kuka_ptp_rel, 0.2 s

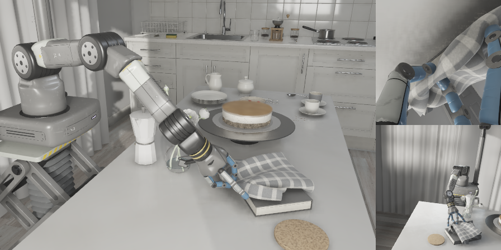R joints 15 73 59 61 36 -98, 621 -39 42, 53 39 -75, 61 44 66, 3, tips 0 -13 123, 75 0 122, 0 3 120, -75 0 122. Torso joints 232. Camera 741 -825 501, -28 89 -36, 96 30 0

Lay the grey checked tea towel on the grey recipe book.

GRIP(0.0)
SET_thumb({thumb_x 0.0, thumb_y -13.2, thumb_z 9.0})
SET_index({index_x 9.1, index_y 0.0, index_z -5.1})
SET_middle({middle_x 0.0, middle_y 18.1, middle_z 12.8})
SET_ring({ring_x -7.9, ring_y 0.0, ring_z -3.9})
